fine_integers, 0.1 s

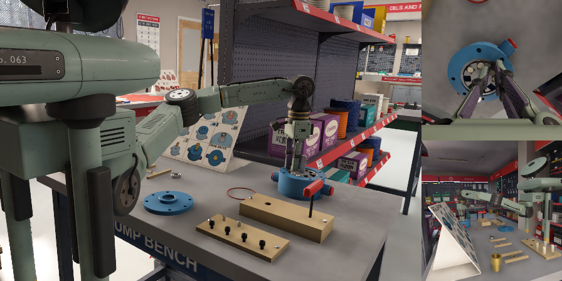R 799 -172 85, 1 0 -100, 71 70 1, 11. Base. Camera -161 -561 399, 78 58 -24, 61 -79 3
79895,-17227,8500,12073,28935,60,1146,0,0,0

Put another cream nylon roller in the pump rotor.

79901,-17244,8524,12071,28928,66,1,4,3,0
